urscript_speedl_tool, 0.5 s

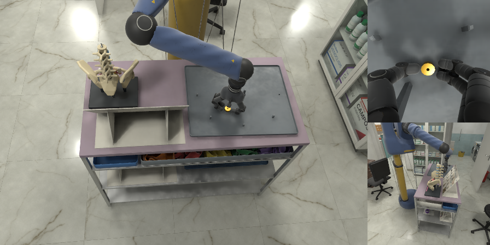R 300 1280 836, 0 100 0, -93 0 37, 36, tips 0 -30 159, 15 29 160, -15 28 160. Base. Camera 2159, 5 86 51, 100 -6 0

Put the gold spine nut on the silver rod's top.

speedl(in_tool([0.000, 0.000, 0.000, 0.00, 0.00, 0.00]), a=5)
rq_move(213)
set_thumb([0.000, 0.010, -0.001])
set_index([0.000, -0.010, -0.001])
set_middle([0.000, -0.009, 0.001])
set_base([0.000, 0.000, 0.000])
